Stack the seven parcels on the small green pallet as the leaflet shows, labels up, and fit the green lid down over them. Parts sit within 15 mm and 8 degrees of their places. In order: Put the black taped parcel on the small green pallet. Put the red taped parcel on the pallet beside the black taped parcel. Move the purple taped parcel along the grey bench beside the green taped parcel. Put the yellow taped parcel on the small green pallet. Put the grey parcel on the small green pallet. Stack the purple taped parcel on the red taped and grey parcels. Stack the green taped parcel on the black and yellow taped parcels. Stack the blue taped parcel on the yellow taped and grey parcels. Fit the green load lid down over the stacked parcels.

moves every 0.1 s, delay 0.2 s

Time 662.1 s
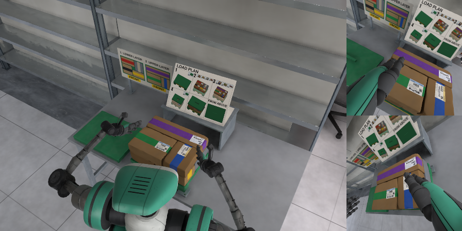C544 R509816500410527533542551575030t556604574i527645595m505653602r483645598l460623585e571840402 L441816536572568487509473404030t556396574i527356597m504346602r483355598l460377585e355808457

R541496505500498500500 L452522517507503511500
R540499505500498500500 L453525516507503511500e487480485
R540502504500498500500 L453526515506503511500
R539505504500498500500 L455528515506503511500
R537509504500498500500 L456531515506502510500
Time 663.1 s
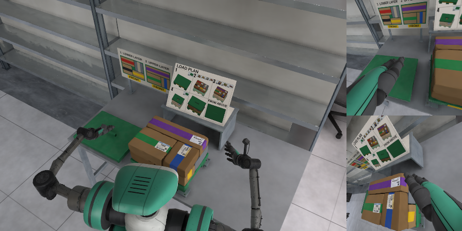C544 R548820506407527525536551579030t556604574i527645595m505653602r483645598l460623585e577834399 L393845551541591497505495400030t556396574i527356597m504346602r483355598l460377585e348799447

R530524503500498500500 L464541512505502509500
R529525503 L466542511505502508500
R528525503500499499500 L467542511505502508500
R526522503500499499500 L469539511504502508500
R523519502500499500500 L473534510504502507500
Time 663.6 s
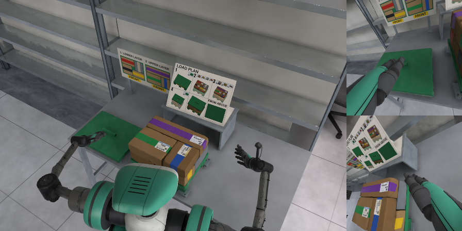C544 R563831509406527522533551580030t556604574i527645595m505653602r483645598l460623585e576834401 L374865557527596504501504400030t556396574i527356597m504346602r483355598l460377585e351809449

R518515501 L480525507503501505500
R512511501 L486517505502501504500
R506506500 L492508503
hold
hold
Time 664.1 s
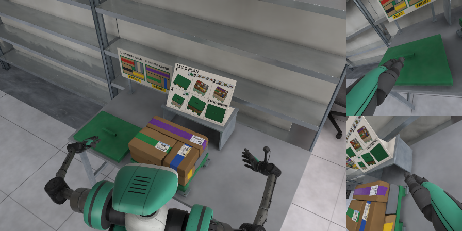C544 R572839510406527521532550580030t556604574i527645595m505653602r483645598l460623585e576834404 L362879561518598507497508400030t556396574i527356597m504346602r483355598l460377585e355817452

hold
R500499500500499500500 B500502499
B499506496
L500500500 B497512490
B496519485
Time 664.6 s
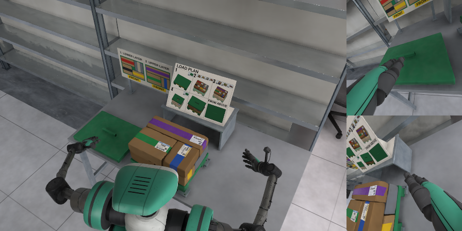C544 R573840510406527520532551580030t556604574i527645595m505653602r483645598l460623585e575833404 L362879562517598508497508400030t556396574i527356597m504346602r483355598l460377585e354817452

B495526480
B494533476
B493538470
B493544467
B493548463
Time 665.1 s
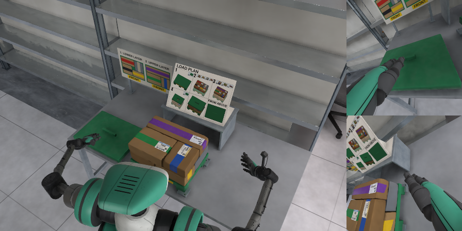C544 R567839503408527527537550578030t556604574i527645595m505653602r483645598l460623585e562834398 L361880571518598506490508401030t556396574i527356597m504346602r483355598l460377585e345817462

B492552461
B491554458
B490557456
B491558455
B491559455
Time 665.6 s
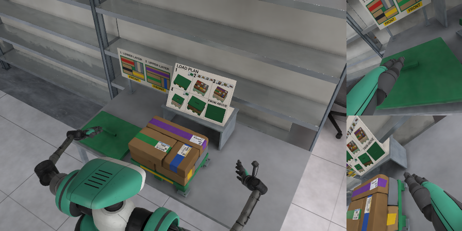C544 R555839492412527540548550572030t556604574i527645595m505653602r483645598l460623585e535834388 L361880588519598504476508403030t556396574i527356597m504346602r483355598l460377585e330817482

B491558456
R500501501499500500500 B491557456
B491555458
B491552461
B492547464
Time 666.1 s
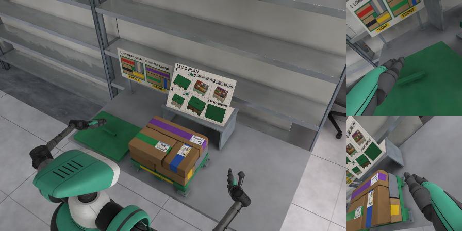C544 R540839481420527553559551563030t556604574i527645595m505653602r483645598l460623585e505833382 L363880606519598501461508408030t556396574i527356597m504346602r483355598l460377585e316817507

B493543467
B493538471
B494532475
B495525480
B497519485
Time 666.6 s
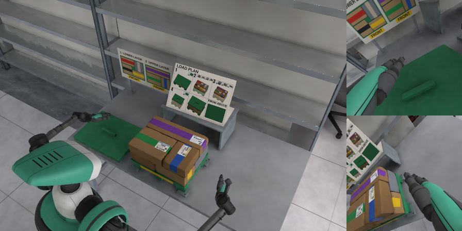C544 R528839476426527561565551556030t556604574i527645595m505653602r483645598l460623585e482833381 L366880619519598499451508413030t556396574i527356597m504346602r483355598l460377585e309817525

B498512491
B499506496
hold
hold
hold
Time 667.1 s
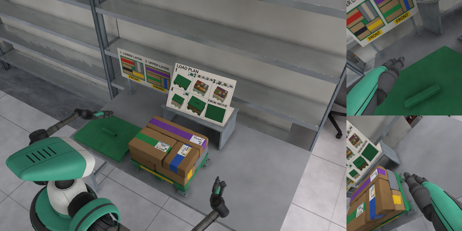C544 R525840474428527564567551554030t556604574i527645595m505653602r483645598l460623585e476833381 L367880623519598498449508415030t556396574i527356597m504346602r483355598l460377585e307817531

hold
hold
Lt503501501i500502502
Lt519519511i499510510m500507506r500509508l500501502
Lt521547530i498521519m501518515r502546523l502518513
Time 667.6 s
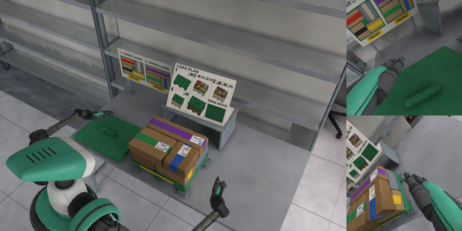C544 R525839474428527564567551554030t556604574i527645595m505653602r483645598l460623585e476833381 L367880623519598498449508415030t556397574i527357597m504346602r483355598l460377585e307817531

Lt500575543i498529522m502534520r505589506l511561515
Lt456590540i498527517m502535516r507589466l517579485
Lt445572522m501525509r506556450l514560461
Lt458541505i499509504m500514503l511523464
Lt482519497i500503501l505503485
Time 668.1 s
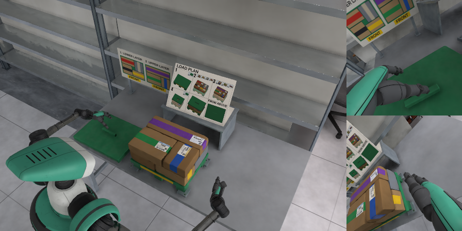C544 R525839474428527564567551554030t556604574i527645595m505653602r483645598l460623585e476833381 L367880623519598498449508415090t539494626i524391623m506387625r490458582l474459579e307817531

Lt489507498r500500494l502500494
L502503499t493494500i500509501m500507500r500499495l501499496
L505510498t495488501i500511500m500512500
L508516497i500510500m500512500l500500499
L509518498500501500500t500489500i500510500m500512500
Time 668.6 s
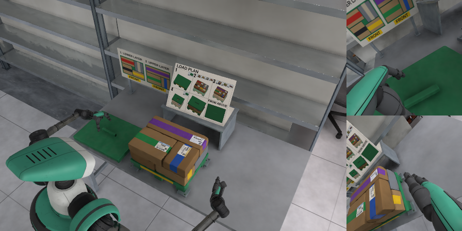C544 R525839474428527564567551554030t556604574i527645595m505653602r483645598l460623585e476833381 L368881622519598498449508415087t515504625i524403626m506399625r491459566l479461560e308818531

L508518498t500489500i500512500m500512500
L505519498t500489500i500511500m500512500
L503520498t500489500i500511500m500512500
L501520500t500490500i500505500m500511500
L500519500t500491500i500508500m500512500
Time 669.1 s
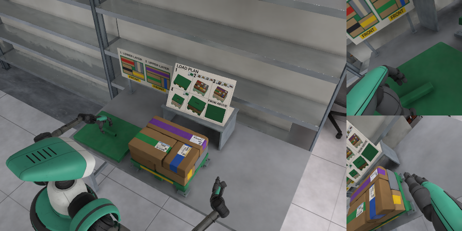C544 R525840474428527564567551554030t556604574i527645595m505653602r483645598l460623585e476833381 L372891622519598498448508415053t515488625i524420626m506418626r491459566l479461560e313824530

L500518500t500491500i500511500m500511500
L500513500t500491500i500506500m500506500
Lt500496500i500506500m500504500
Lt500495500i500505500m500505500
Lt500494500i500506500m500506500
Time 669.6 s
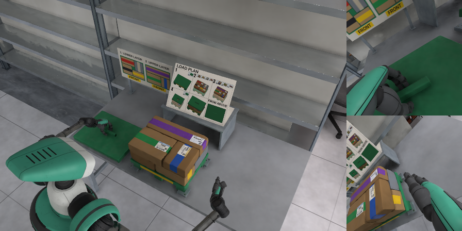C544 R525839474428527564567551554030t556604574i527645595m505653602r483645598l460623585e476833381 L372897622519598498448508415030t515477625i524431626m506432626r491459566l479461560e317827530

Li500501499m500501499
Lt499493499
Lt499493499
hold
Lt499495500i500499500
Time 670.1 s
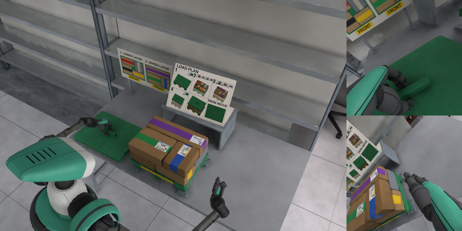C544 R525839474428527564567551554030t556604574i527645595m505653602r483645598l460623585e476833381 L372898622519598498448508415023t516471625i524433625m506433625r491459566l479461560e317827530

Lt500496500
Lt500496500
L500503499t500495499
Lt499495499i500499500m500500501
Lt500495500
L500502499t500501500m500501500
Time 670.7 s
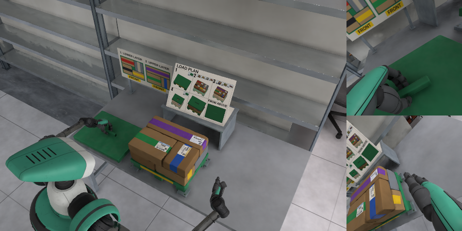C544 R525839474428527564567551554030t556604574i527645595m505653602r483645598l460623585e476833381 L372898622519598498448508415017t515465624i524432625m506433625r491459566l479461560e317827530

Lt501492497i499505499m500505498r499500499l500500498
Lt502483493i499510498m500510496r499500497l500500497
Lt503477490i499512497m500512495l501500497
Lr500500497l501499497
L501500499r500500497
L501494499l500500498
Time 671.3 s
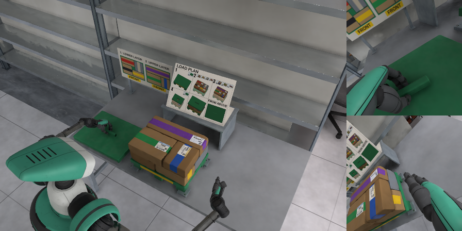C544 R525839474428527564567551554030t556604574i527645595m505653602r483645598l460623585e476833381 L372898622519598498448509415012t516462623i524434625m507434625r490460563l479461557e317827530

L500486500t502479491r500500497l500500498
L500476501
L500466502r500499497l500499498
L500458500
L500454500
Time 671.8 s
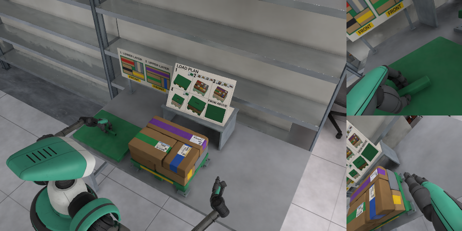C544 R525840475428527564567551554030t556604574i527645595m505653602r483645598l460623585e476833381 L372893622519598498448508415013t516462623i524434625m507434625r490460559l479460554e313824530

L501449499m499511496r500499498l500499498
L502445498
L505441495e485469504
L507440492r500499499
L511441487
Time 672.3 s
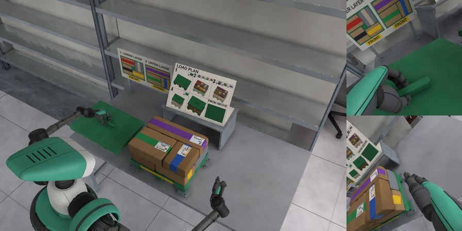C544 R525839474428527564567551554030t556604574i527645595m505653602r483645598l460623585e476833381 L372869621519598498448508415012t515462623i524434625m507434625r490458556l478459551e304811531

L514443484
L519447479
L523451474
L527457468
L530463465
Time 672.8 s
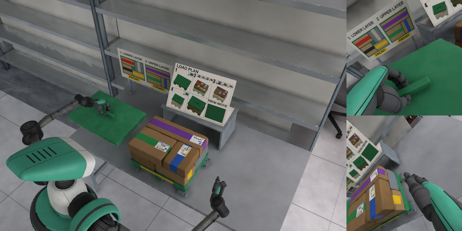C544 R525839474428527564567551554030t556604574i527645595m505653602r483645598l460623585e476833381 L380842613519598498448508415012t515462623i524434625m507435625r490457556l478458551e300799532

L533469462
L535475459
L537483457
L538490456
L538497456
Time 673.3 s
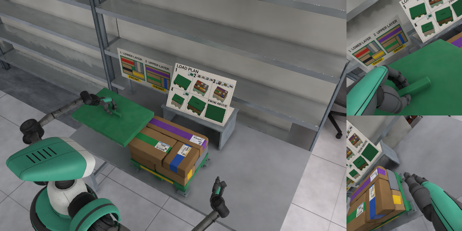C544 R525840474428527564567551554030t556604574i527645595m505653602r483645598l460623585e476833381 L396827595518598498448508415012t515462623i524434625m507435625r490457556l478458551e304802533

L538503456
L538506456
L538507455
L537505455
L537504455e536517503
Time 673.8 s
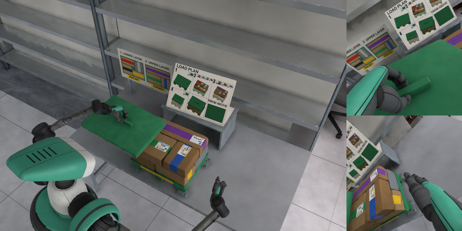C544 R525840474428527564567551554030t556604574i527645595m505653602r483645598l460623585e476833381 L416828574519598498448508415012t515462623i524434625m507435625r490457556l478458551e317813537

L536501457e538514502
L534500459e539513500
L531499463e537511499
L527499467
L522497473
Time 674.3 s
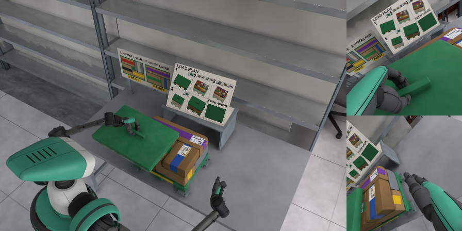C544 R525840474428527564567551554030t556604574i527645595m505653602r483645598l460623585e476833381 L435831553519598498448508415012t515462623i524434625m507435625r490457556l478458551e337821538

L518497478500501499500
L514497483
L510498486
L505498492
hold
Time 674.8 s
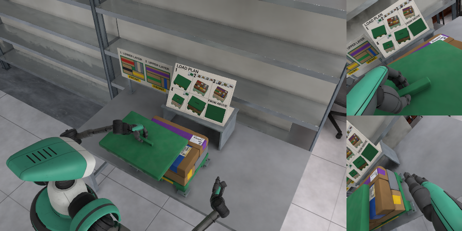C544 R525840474428527564567551554030t556604574i527645595m505653602r483645598l460623585e476833381 L446831542519598497447508415012t515462623i524434625m507435625r490457556l478458551e348823537

hold
L499497500501500500500
hold
hold
L506499505500500498500t503479491i498511497
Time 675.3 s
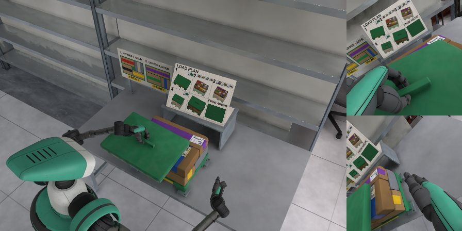C544 R525840474428527564567551554030t556604574i527645595m505653602r483645598l460623585e476833381 L447831541519598498447508415012t515462623i524434625m507435625r490457556l478458551e349823537

L513500510499500496500
L520501514499500495500
L523501515499500493500
L526502516500500492500
L527502516500500491500
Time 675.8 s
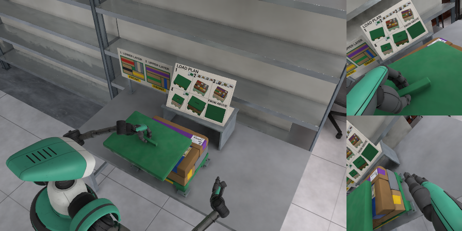C544 R525840474428527564567551554030t556604574i527645595m505653602r483645598l460623585e476833381 L453832545524597497448510415012t515462623i523434625m506435625r490457556l478458551e352824536

L526502515500501492500
L522502513500501493500
L520503511500500495500e509499498
L518504508
L516504506
